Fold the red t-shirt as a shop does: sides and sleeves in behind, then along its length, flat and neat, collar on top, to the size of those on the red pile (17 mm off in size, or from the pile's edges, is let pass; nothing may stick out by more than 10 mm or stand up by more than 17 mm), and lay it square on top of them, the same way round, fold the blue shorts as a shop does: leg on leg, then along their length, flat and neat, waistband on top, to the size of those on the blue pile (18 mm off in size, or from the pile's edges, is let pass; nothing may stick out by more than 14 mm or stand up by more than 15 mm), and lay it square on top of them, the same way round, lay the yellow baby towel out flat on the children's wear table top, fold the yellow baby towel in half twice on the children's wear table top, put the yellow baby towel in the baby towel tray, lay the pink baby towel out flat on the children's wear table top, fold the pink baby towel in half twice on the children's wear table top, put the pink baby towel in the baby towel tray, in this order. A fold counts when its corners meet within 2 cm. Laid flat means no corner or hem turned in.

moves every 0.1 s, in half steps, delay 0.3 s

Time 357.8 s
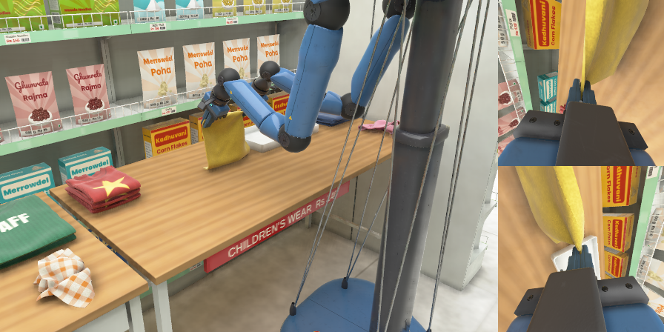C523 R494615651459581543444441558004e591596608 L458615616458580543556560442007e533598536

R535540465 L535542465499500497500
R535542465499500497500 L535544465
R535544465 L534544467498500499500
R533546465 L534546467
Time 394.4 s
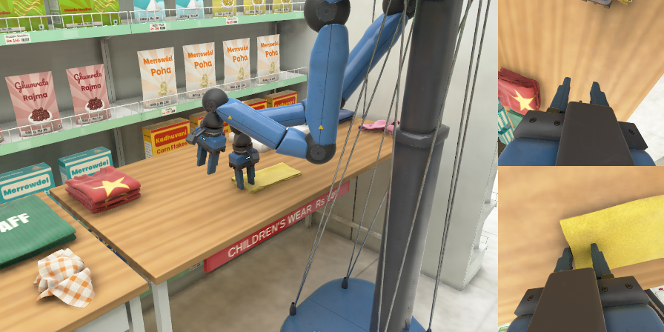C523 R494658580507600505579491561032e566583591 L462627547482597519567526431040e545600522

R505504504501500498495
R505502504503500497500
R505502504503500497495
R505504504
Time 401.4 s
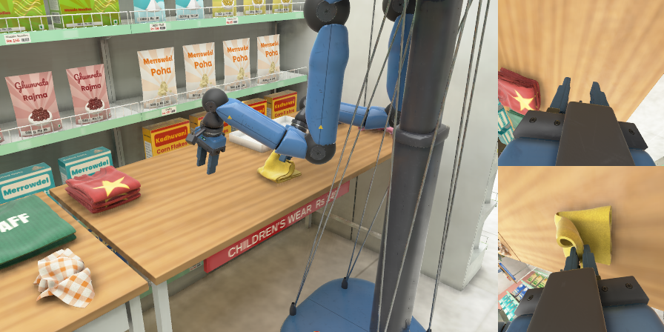C523 R529649608457584467566554551012e628600597 L462627547482597519567526431040e545600522

R506512502499500504500
R504508501497500501500
R501504503
hold
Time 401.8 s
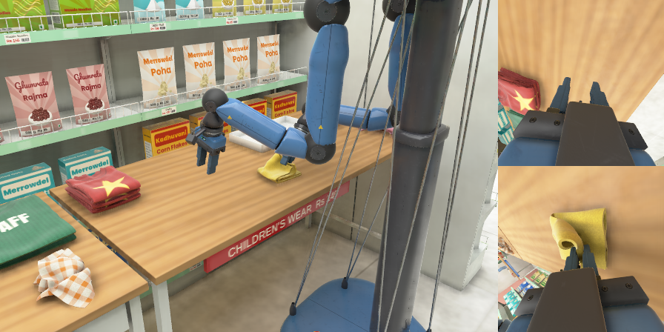C523 R531652609454581464564558550012e630599596 L462627547482597519567526431040e545600522

hold
hold
R497496497499500502515
R494494494499500502522
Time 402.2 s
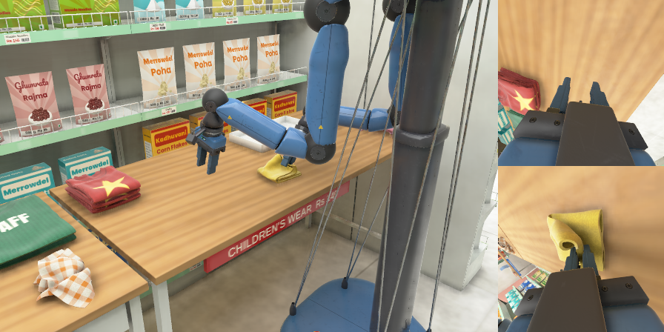C523 R531653609454581464564559550012e630600596 L462627547482597519567526431040e545600522

R492494493
R492492493500500500536
R492492493
R493492496
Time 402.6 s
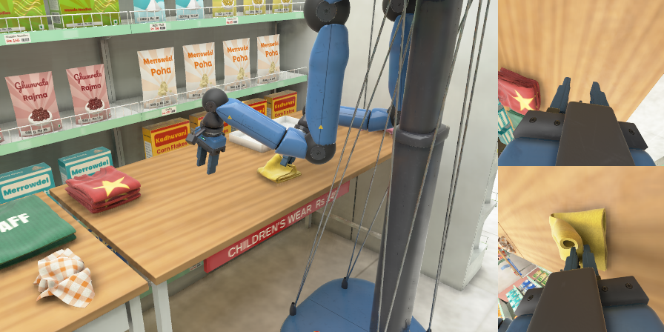C523 R529652608453581463564559549021e629600596 L462627547482597519567526431040e545600522

R500490500503500499500
R507490504503500497500
R512490508501500496500
R513486511501500496500
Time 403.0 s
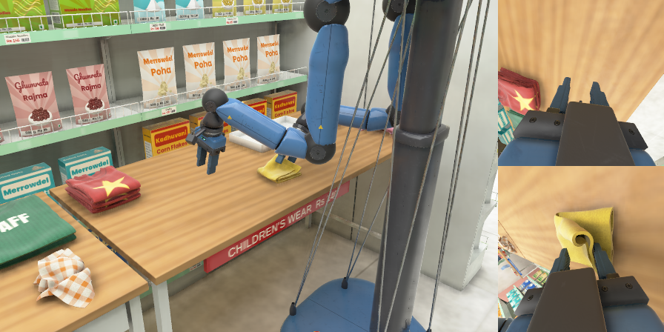C523 R528650607454581464564559550048e629600597 L462627547482597519567526431040e545600522

R513484511504500495500
R515484511504500495500
R513482511504500495500
R513482511506500494500
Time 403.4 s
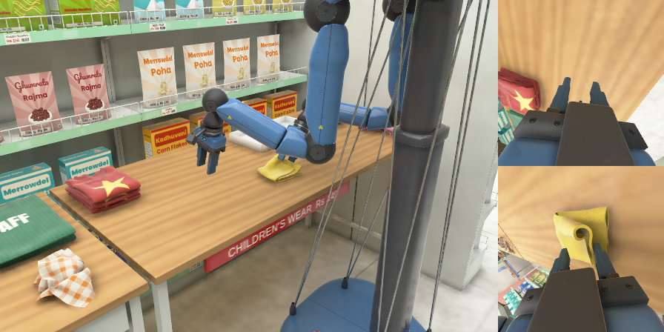C523 R531647609456583466566556551048e629600596 L462627547482597519567526431040e545600522

R511480510507500492500
R512478508508500490500
R510476508508500490500
R509478505508500490500
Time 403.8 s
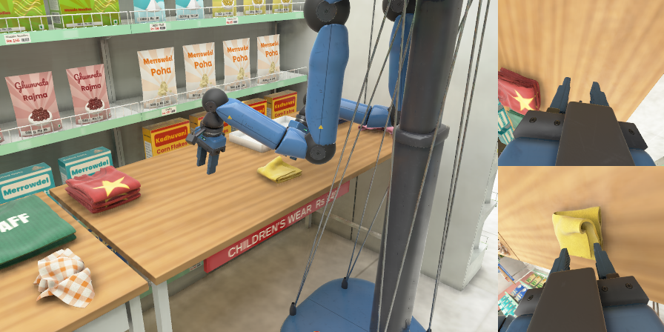C523 R535642612461587470569549553048e630600596 L462627547482597519567526431040e545600522

R506480502508500488500
R500482500508500488500
R498482499508500488500
R497484497508500488500
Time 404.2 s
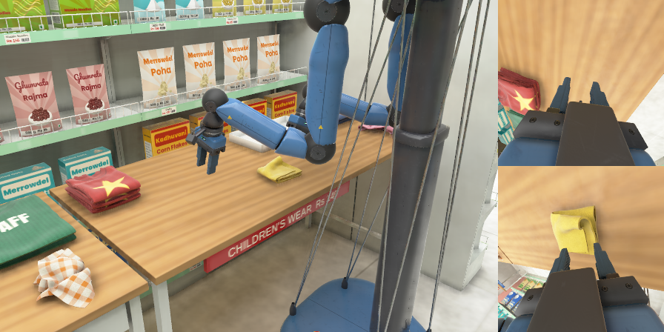C523 R536638613468591475572541556048e628600598 L462627547482597519567526431040e545600522

R495486496508500490500
R497488497508500490500
R495488496507500492500
R495490496506500494500
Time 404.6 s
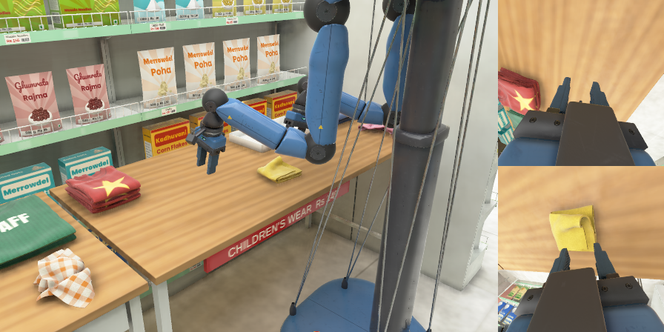C523 R535634613477596482576530558048e623600600 L462627547482597519567526431040e545600522

hold
hold
R500500500
hold
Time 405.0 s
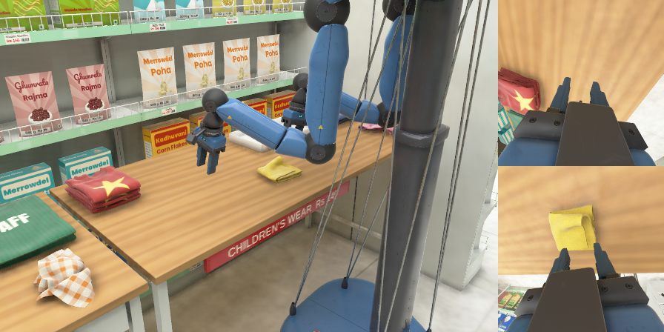C523 R535633612480597485577524559048e620600601 L462627547482597519567526431040e545600522

R499500497500498500495
R497506495501498498500
R496514492502500494487
R495518490504500495500
R493520489506500496478
R493522489504500493500
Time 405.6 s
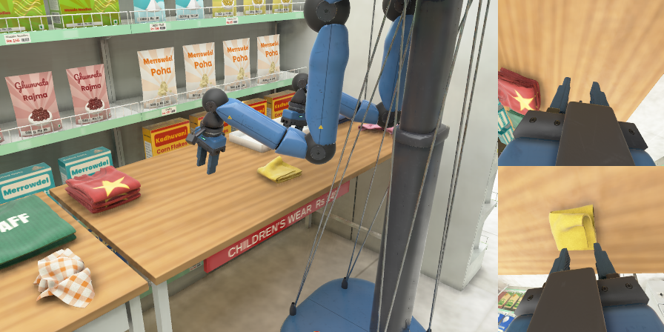C523 R534634611482597486577523560048e619600601 L462627547482597519567526431040e545600522

R494524487504500493490
R494524487507500492500
R493524489507500492492
R494524492507500492500
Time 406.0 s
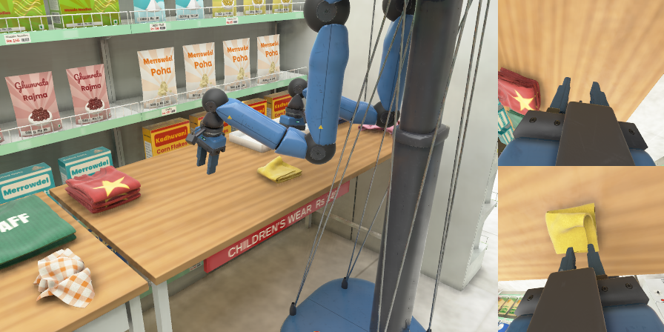C523 R533639609487598489578517561019e617600602 L462627547482597519567526431040e545600522

R496524492507500492495
R498524493504500493500
R499522496504500495500
R499520497503500497500
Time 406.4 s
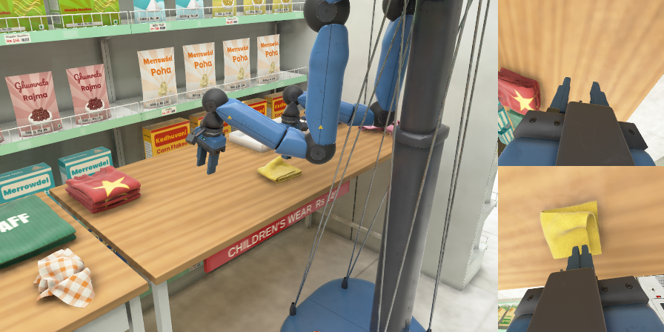C523 R531645606494600495579508561000e613600602 L462627547482597519567526431040e545600522

R499520497503500497500
R501518498
R501516498501500498500
R501514498501500496500
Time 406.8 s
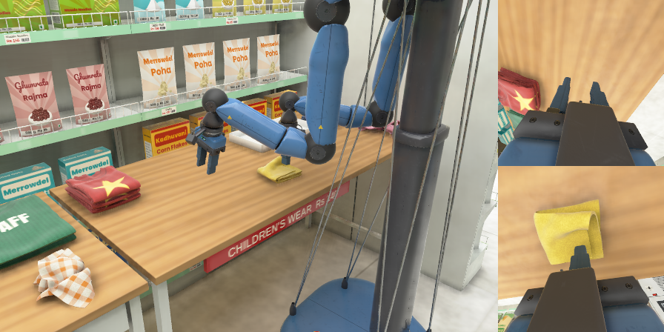C523 R531650606497600498579504561000e612600602 L462627547482597519567526431040e545600522

R501512498
R500510500503500499500
R500506500
R502502501
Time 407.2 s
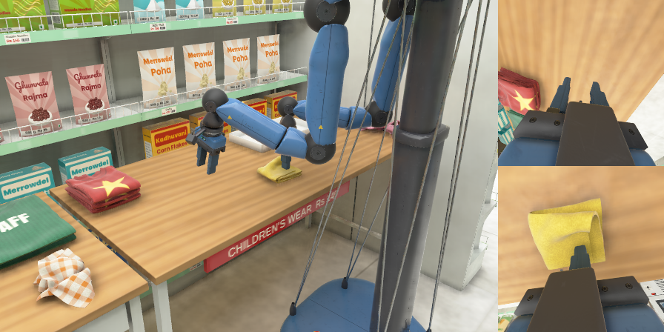C523 R531654605500600499579501562000e611600601 L462627547482597519567526431040e545600522

R506502502
R508500503
R508498503
R508498503
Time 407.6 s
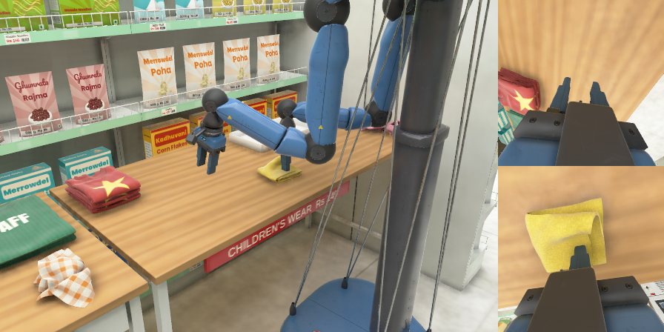C523 R531654605500600500579500561000e611600601 L462627547482597519567526431040e545600522

R509500503
R509500503
R508500503
hold
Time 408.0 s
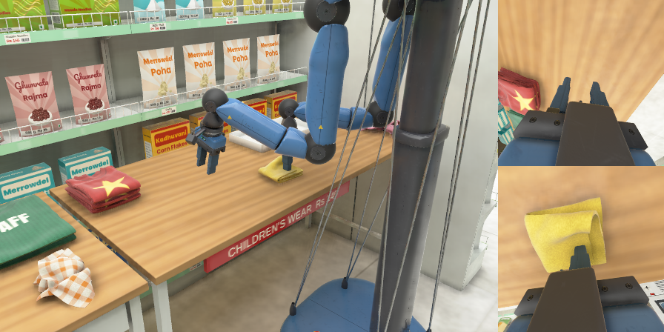C523 R533654606500600500579500561000e613600601 L462627547482597519567526431040e545600522

hold
hold
R501494498
R501490498500500500514
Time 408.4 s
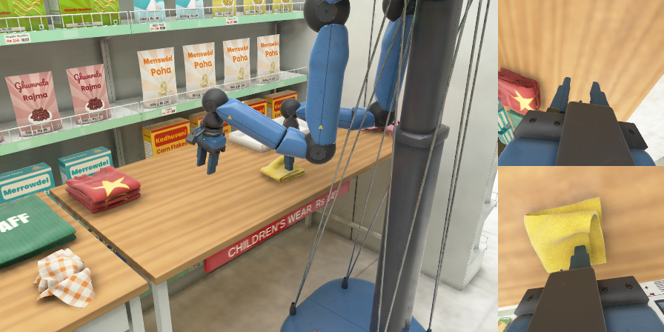C523 R534654606500600500579500561000e614600601 L462627547482597519567526431040e545600522

R504492499501498498509
R508494501501498498518
R511494499503496499500
R513496500503494497521
R513496500503494497500
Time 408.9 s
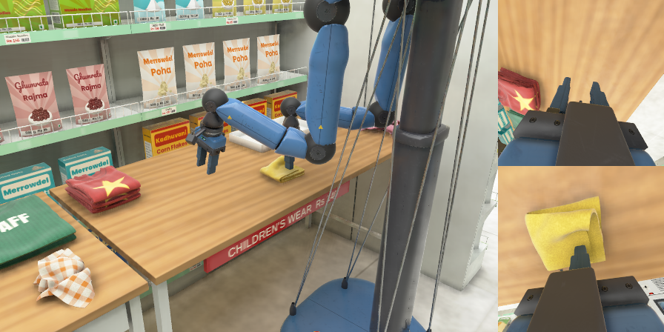C523 R535653606501600500578500562008e614600601 L462627547482597519567526431040e545600522

R513494500503494497522
R513494500501496496500
R511498499501496496500
hold
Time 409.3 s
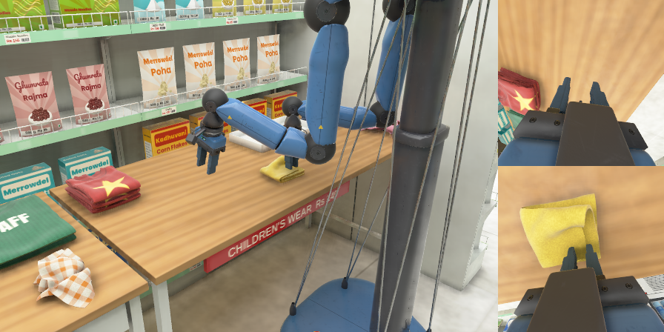C523 R537652606502600502576497565035e616600601 L462627547482597519567526431040e545600522

hold
R500504500
R500508500
R500512500
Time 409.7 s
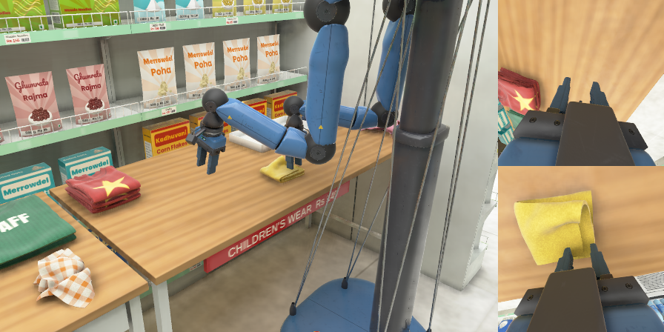C523 R539651606504600503574495567036e616600601 L462627547482597519567526431040e545600522

R500514500
R500512500
R500510500499500502496
R501506498
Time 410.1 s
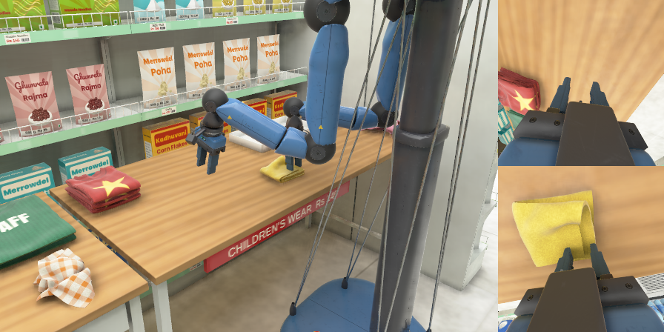C523 R539654606504600503574495567036e616600601 L462627547482597519567526431040e545600522

R499502497500500500490
R497500497500500500490
R497500497500500500494
R497500497
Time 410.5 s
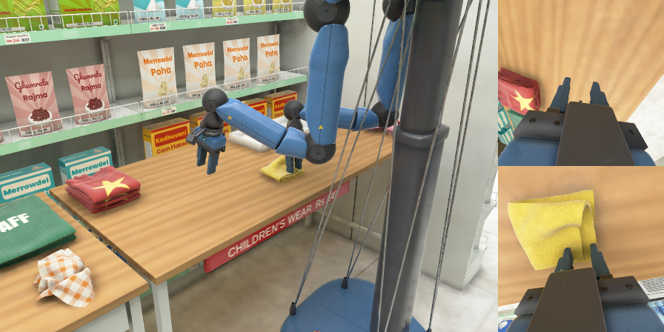C523 R539655606503600503574495567035e617600601 L462627547482597519567526431040e545600522

R497502497501500498492
R497502497
R497500497500500500500
R497500497
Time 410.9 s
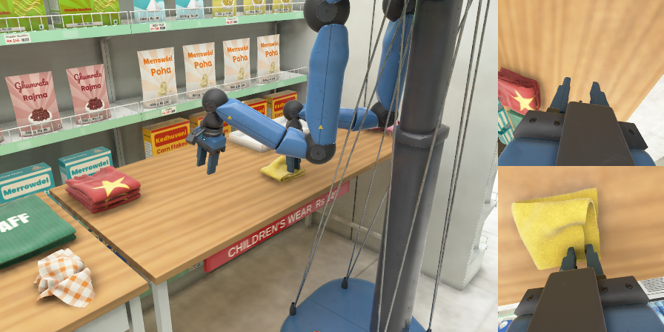C523 R538655605504600503574495567015e616600601 L462627547482597519567526431040e545600522

hold
R498502499
R498500499500500500505
hold
